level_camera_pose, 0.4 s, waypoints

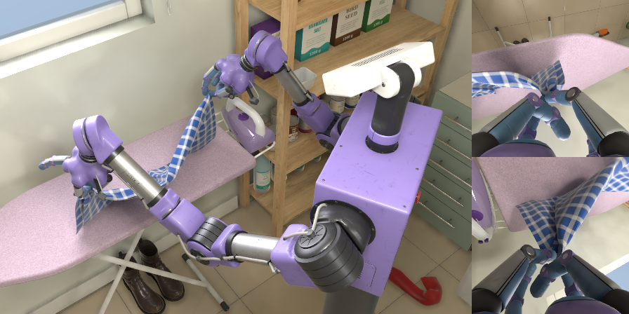R -102 984 1322, -63 75 19, -76 -65 5, 0, tips 0 4 170, -26 0 113, 0 19 181, -59 0 179. L -455 1052 967, -31 94 17, -32 7 -94, 0, tips 0 -2 171, -25 0 114, -1 -17 181, -139 0 161. Camera 1255, -2 69 72, 100 2 0
R475746580437575519424435505000t500500500i500500500m500500500r500500500 L386763492469594517468507406000t500500500i500500500m500500500r500500500

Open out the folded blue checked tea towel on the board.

R485749574440579513436443552000t500504497m500484491 L384755479461590520468507406000t500494496m501516491
